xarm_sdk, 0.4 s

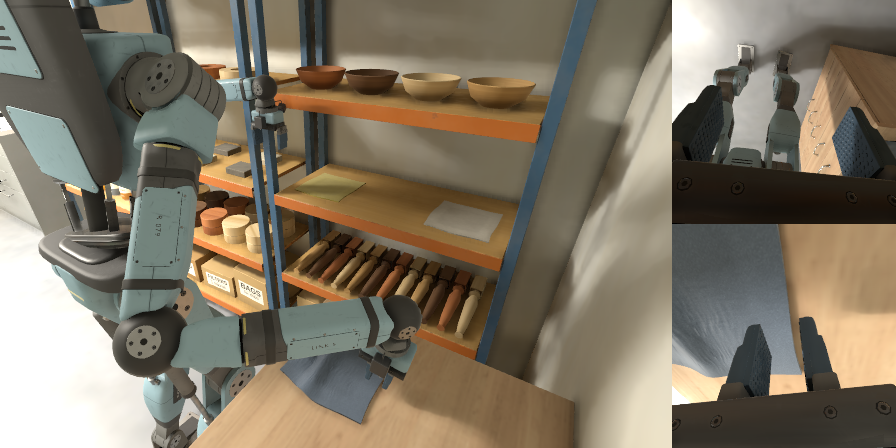R 71 -695 946, 0 16 -99, 5 -99 -16, 27. L 507 -66 1214, 0 0 -100, 0 -100 0, 94. Camera -386 -870 1578, 74 45 -50, 52 -85 0
right.set_servo_cartesian([71.4, -695.0, 946.4, -171.1, -0.2, 2.9])
right.set_gripper_position(248)
left.set_servo_cartesian([506.9, -66.0, 1214.2, 180.0, 0.0, 0.1])
left.set_gripper_position(850)

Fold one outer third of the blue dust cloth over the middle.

right.set_servo_cartesian([73.2, -691.1, 915.7, -171.0, -0.2, -0.7])
left.set_servo_cartesian([506.9, -66.2, 1214.2, 180.0, 0.0, 0.1])
